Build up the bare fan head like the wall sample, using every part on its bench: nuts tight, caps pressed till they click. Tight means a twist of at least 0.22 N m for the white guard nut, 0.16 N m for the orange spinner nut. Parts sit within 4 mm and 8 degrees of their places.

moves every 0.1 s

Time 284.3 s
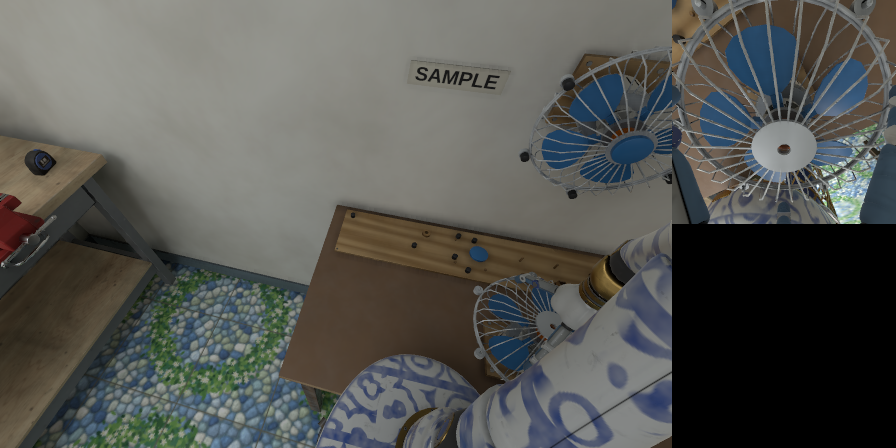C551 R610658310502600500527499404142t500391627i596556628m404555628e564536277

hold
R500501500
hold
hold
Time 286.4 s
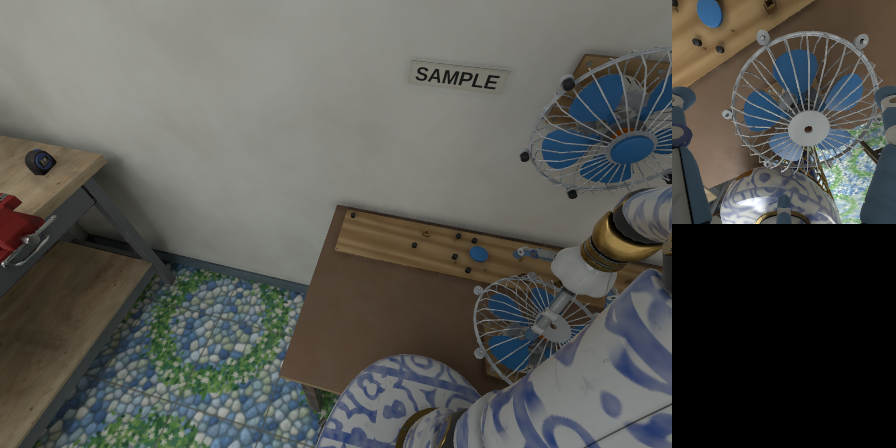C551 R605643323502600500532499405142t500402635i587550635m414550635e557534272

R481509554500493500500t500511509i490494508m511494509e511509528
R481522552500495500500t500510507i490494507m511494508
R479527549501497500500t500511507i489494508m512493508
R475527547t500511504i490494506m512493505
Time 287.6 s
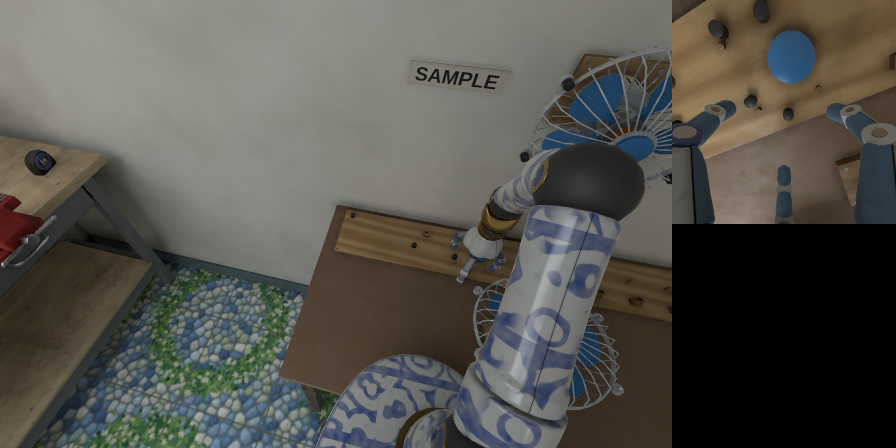C551 R593687364502600499538499408105t500434647i551530647m451528646e569562315

R508514500t500508500i490494500m511494500
Rt500508500i490494500m511494500
Rt500509500i490494500m510494500
R501500500t500509500i490494500m510494500
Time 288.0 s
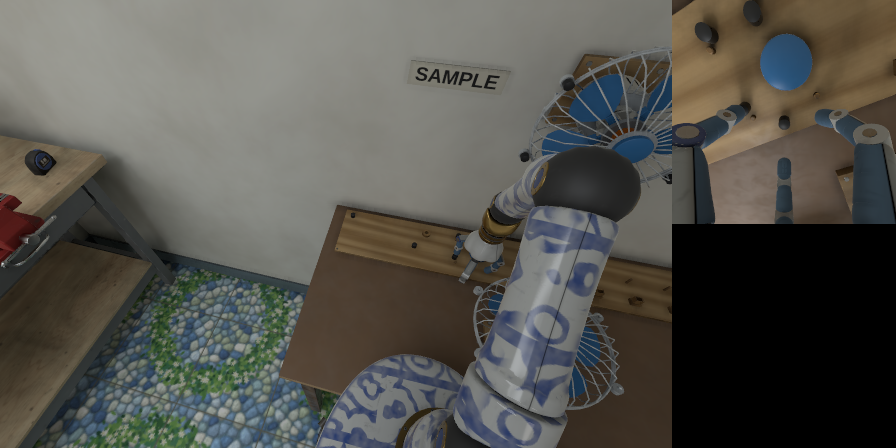C551 R595689365502600500538499408083t500443647i541524647m462522646e571564316

Rt500510500i490494500m510494500
Rt500509500i490494500m510494500
Rt500511500i490494500m510494500
Rt500512500i489494500m509495500
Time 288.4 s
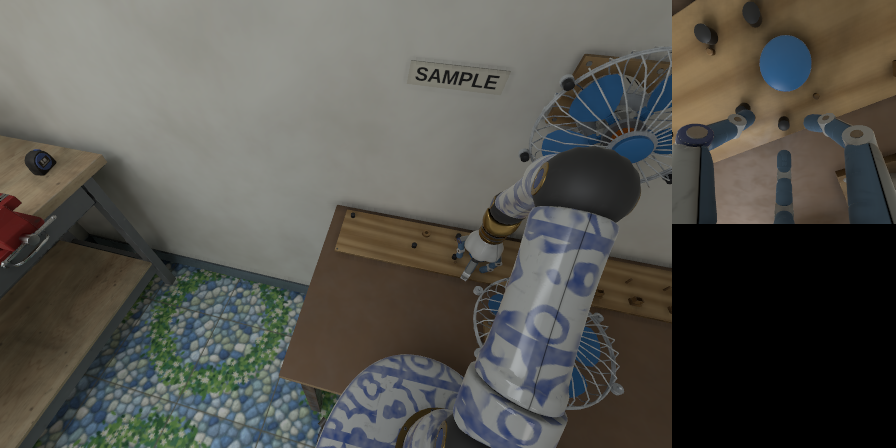C551 R595689365502600500538499408054t500456647i528516647m475515647e571564316

R500500499t500512500i491495500m504497500
R500502499t500513500i495497500m503498500
R500504499t500513500i497498500
R500507499t500504498i495497498m506497498
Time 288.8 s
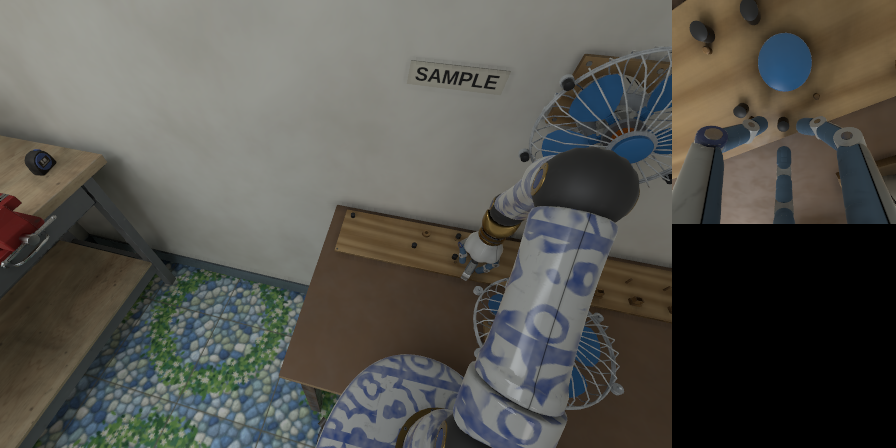C551 R595690364502600500538499408037t500470647i522512647m479512647e571564317

R500508500t500511496i484491493m516491493
R500506500t500502500i499500500m501500500
R500504500t500510498i492495497m508495497
Rt500499502i508505504m491505504
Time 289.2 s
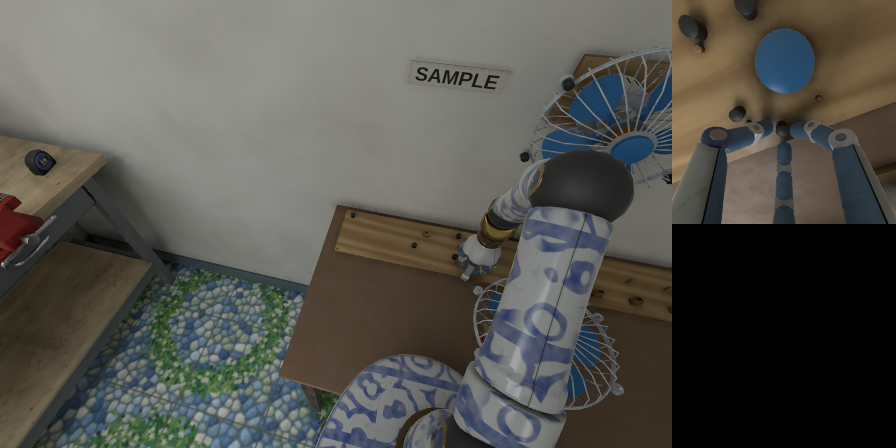C551 R595693364502600500538499408021t500477645i514508644m486508644e572566318

hold
hold
Ri504502501
hold
R499499500
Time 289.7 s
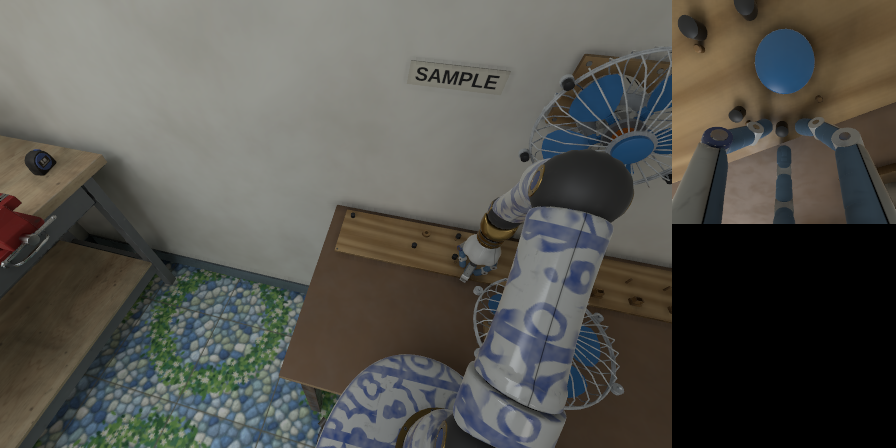C551 R595693364502600500538499408031t500476646i520512647m479512647e572566318

R498499500
hold
hold
hold
Rt500505500i495497500m505497500
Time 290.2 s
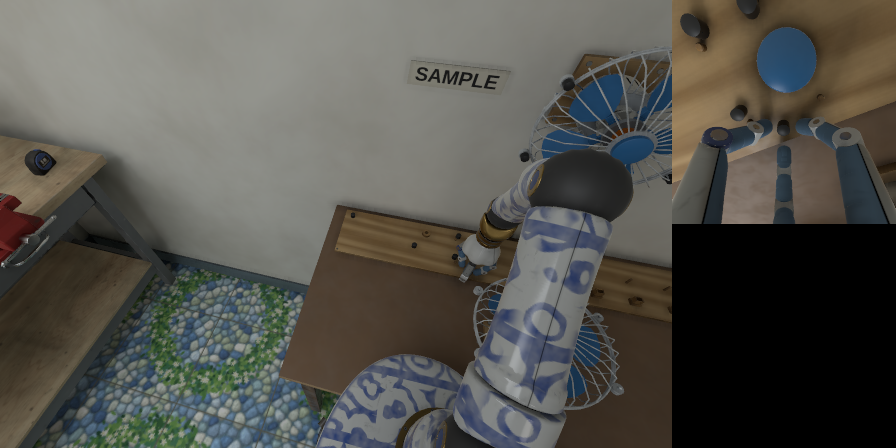C551 R595693364502600500538499408032t500476647i521512647m479512647e571566318

hold
Rt500505500i495497500
Rt500505500i495497500m505497500
Rt500505500i495497500m504497500
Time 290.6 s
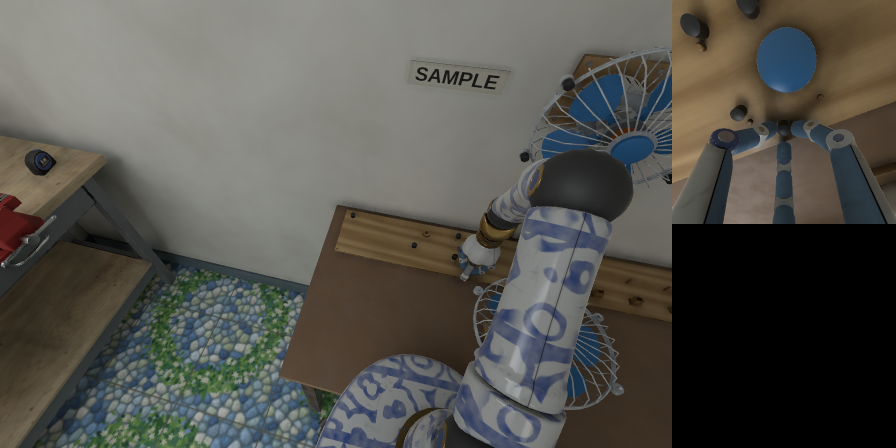C551 R595693364502600500538499408018t500483647i515509647m485509647e571566318

Rt500503499i496498498m504497498
Rt500504498i494496497m506497497
hold
Rt500505498i495495497m505498498
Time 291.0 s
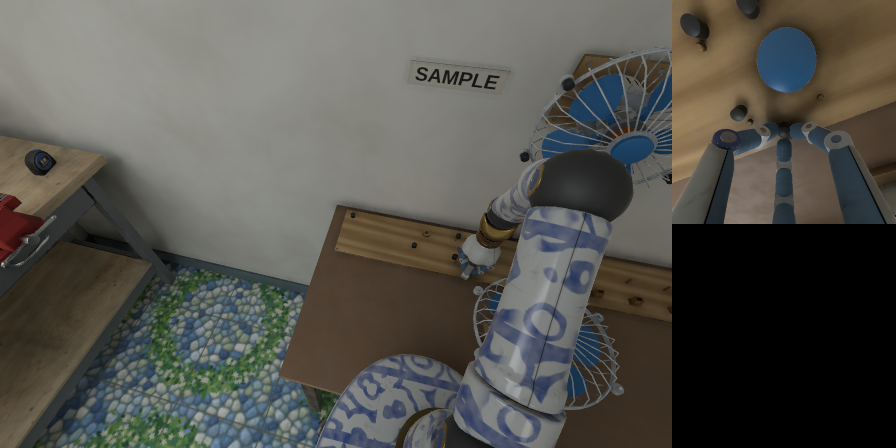C551 R595693364502600500538499408012t500484646i512509646m491506645e571566318

hold
hold
hold
R500498499
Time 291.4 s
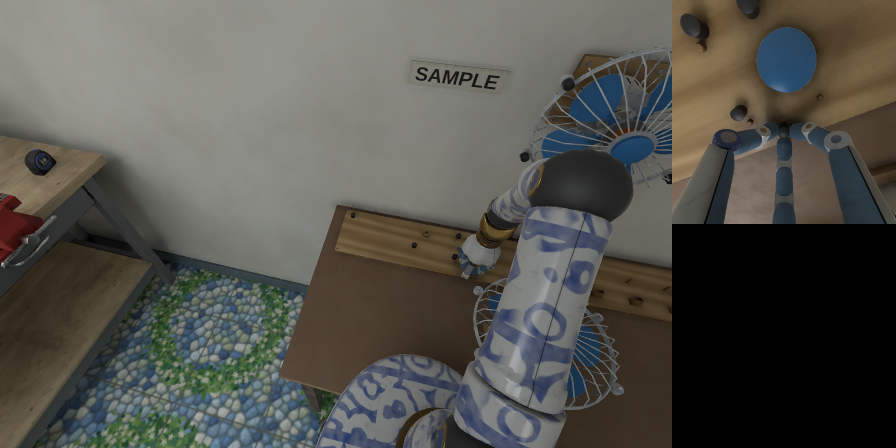C551 R595693364502600500538499408010t500485646i512509646m493505644e571566318

R498488497500499501500e503491491
R496476494500497501500i497494498
R494462489500491501500
R491453484500486502500
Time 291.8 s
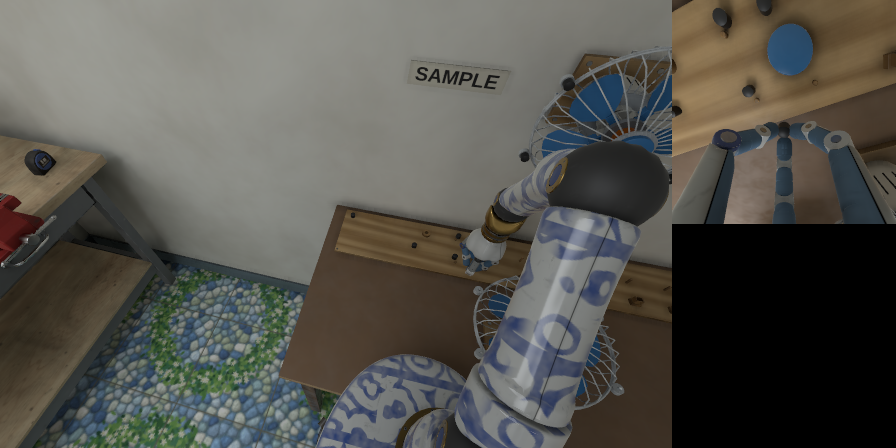C551 R592680361501600501546500411010t500485646i512508646m493505644e571559312

R493449480500483502500
R497449478500481502500
R506452476499480502500
R515455473499480502500
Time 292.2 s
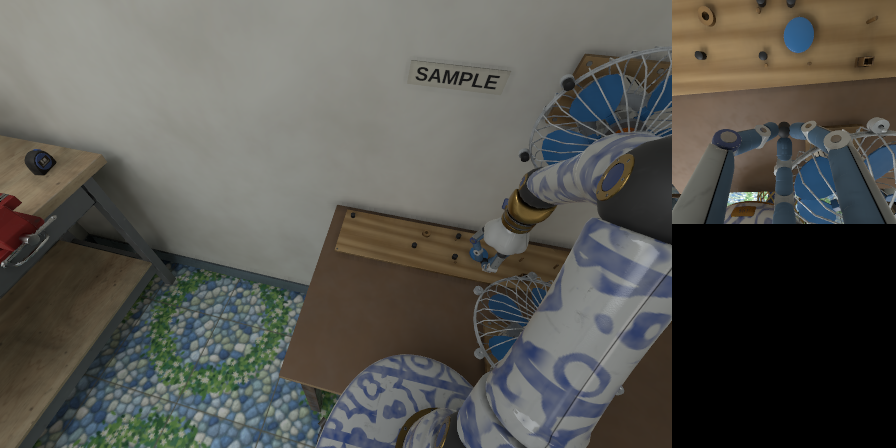C551 R593659351499600501569502427010t500485646i513508646m493505644e568545296

R522462467500480501500
R526471462500479501500
R529481459500479500500
R531488458500480500500
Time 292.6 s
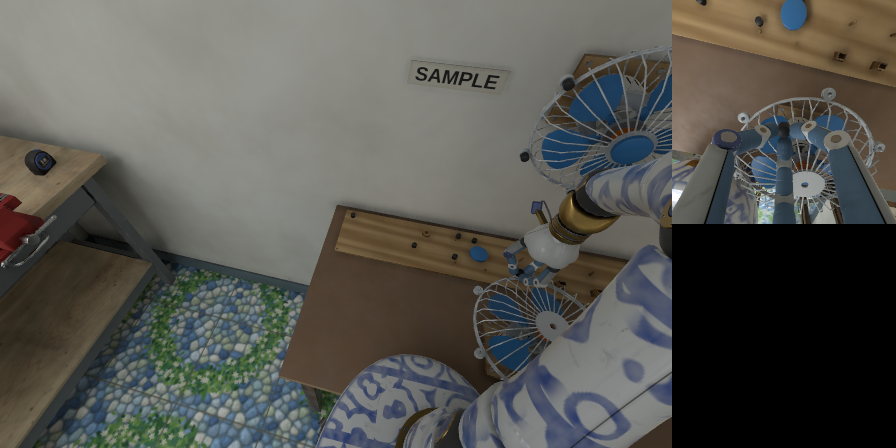C551 R603648335498600502587503451010t500485646i513508646m493505644e567538281

R531493456499481500500
R531494455499481500500
R530495454500482500500
R530496453500482500500
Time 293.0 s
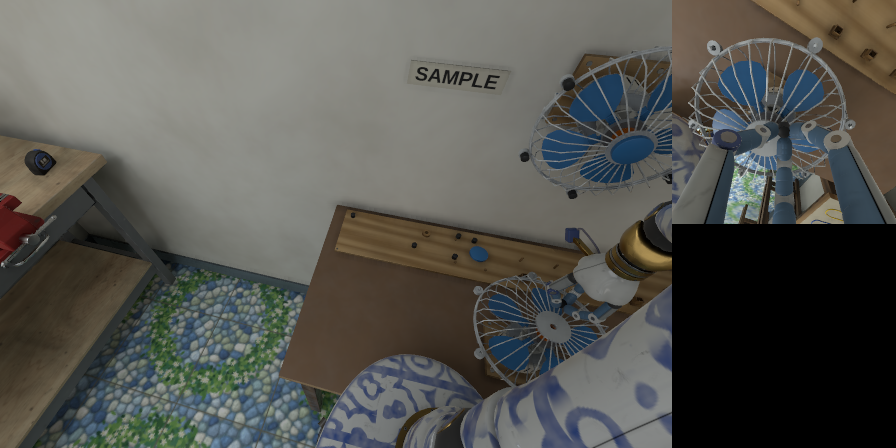C551 R615646318497600502596503474010t500485646i513508647m493505644e567536273

R532499453500482500500
R533503453500482500500
R531508454500481500500e516503487
R527513455500479500500
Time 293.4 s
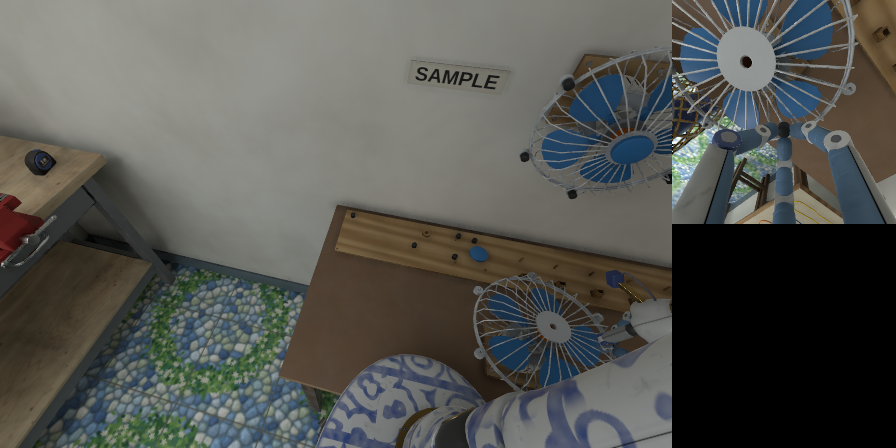C551 R628647298496600502600504501010t500485646i513508647m493505644e572537267

R523519458500480500500
R518523465500482499500
R510522478500489499500
R504517490500495499500
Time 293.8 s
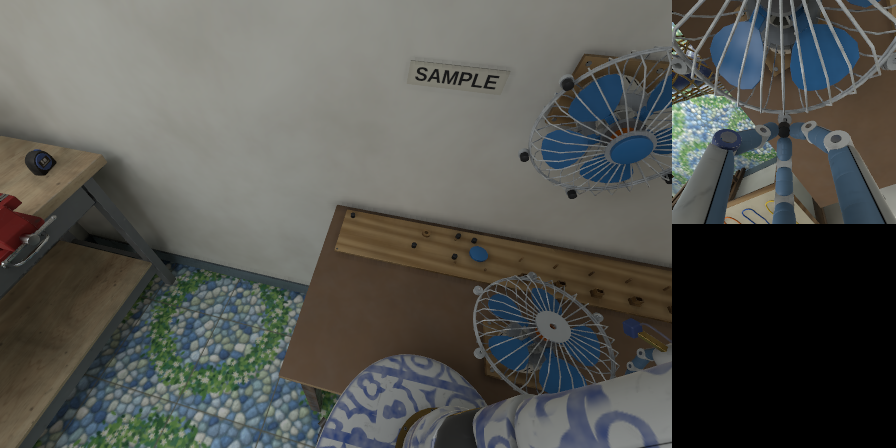C551 R635656284496600502597504525010t500485646i513508647m493505644e580540263

R501509497
hold
R500500500499500500500
hold
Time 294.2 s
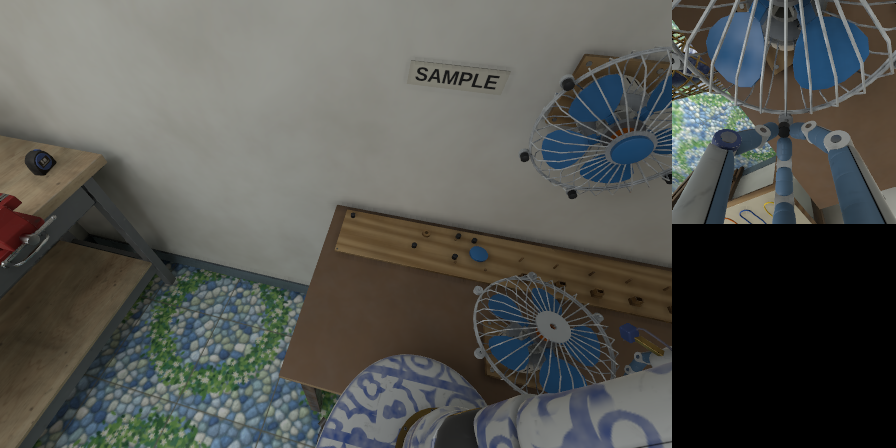C551 R636659283496600502596503527010t500485646i513508647m493505644e581540264

hold
R500499501
R499500502
R499502502
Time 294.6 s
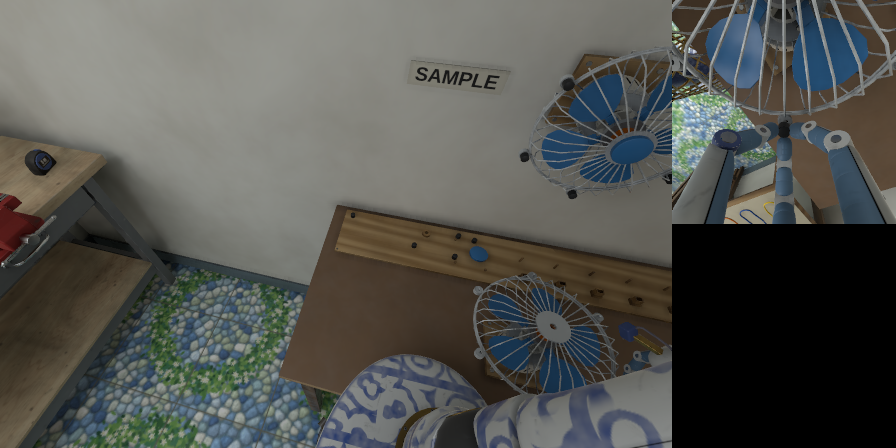C551 R636659283496600501596503527010t500485646i513508647m493505644e581540264

R500503501
R500504500
R500504500501500500500
hold
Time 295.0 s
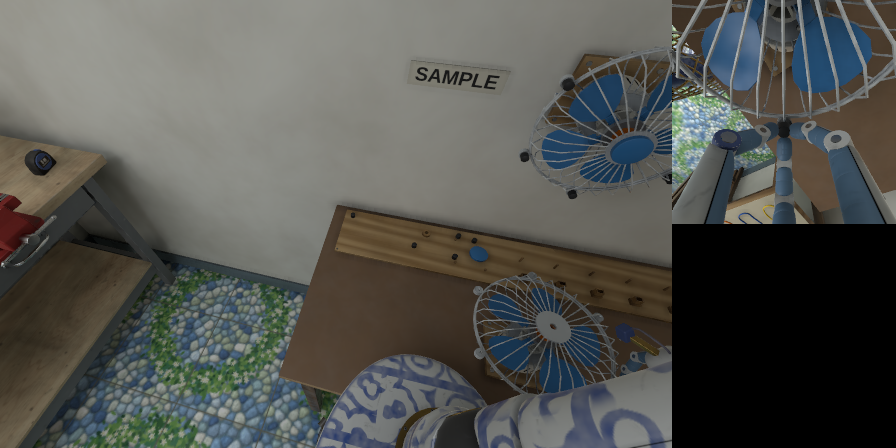C551 R636661283496600502596503527010t500485646i513508647m493505644e582541264

hold
hold
Rt500502499i498497499
Rt500500501i499500500
Rt500499500i501500500m499501500
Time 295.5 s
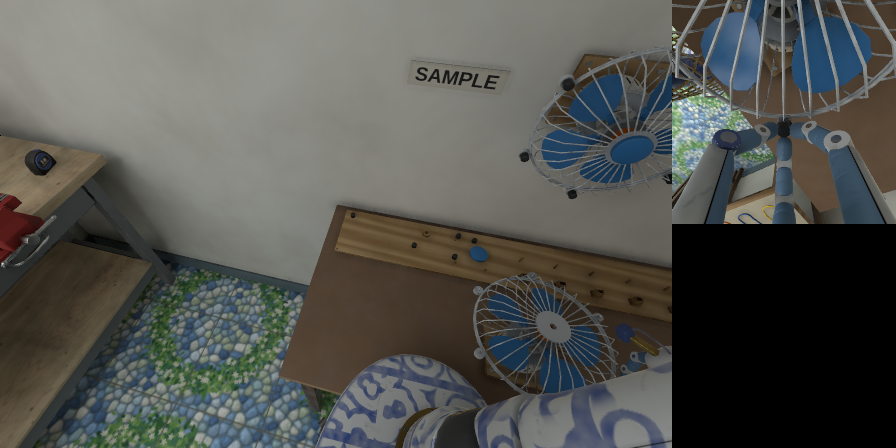C551 R636661283496600502596503527011t500484647i513509647m493505644e582541264

Rt500498500i502501500m498501500
Rt500498499m497502500
R499500501t500497499i503501499m497502500
Rt500497500i504502500m495503501
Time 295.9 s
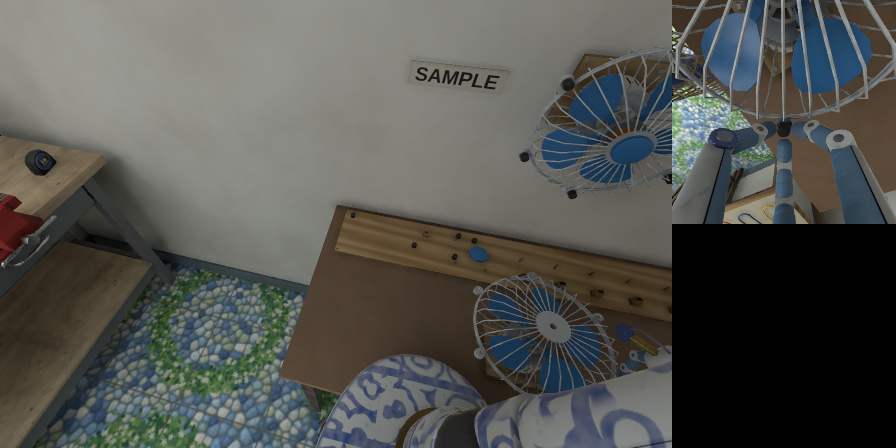C551 R636661284496600502596503527016t500481646i515510647m491506644e582541264

Ri503501500m494503502
Rm494503502
Ri501500500m495502502
R500497500
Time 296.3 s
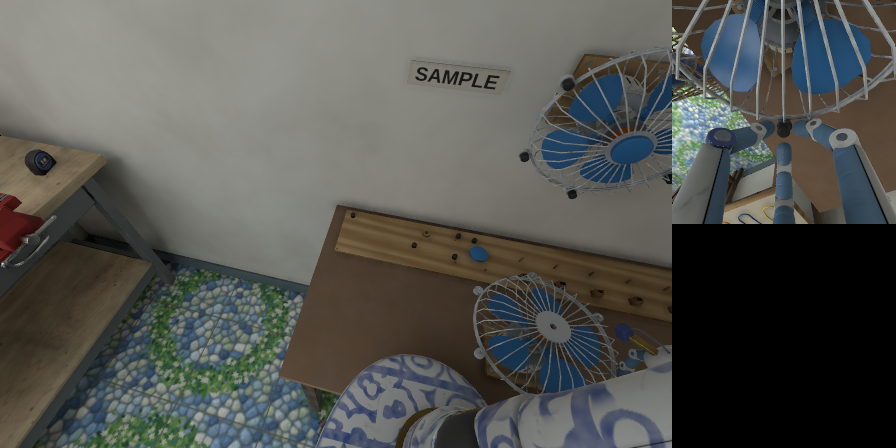C551 R635660284496600502596503527024t500479646i518511647m484510646e582541264

R500493500m498501501
R499491502
R497490504500500499500m499501500
R496492504500500498500
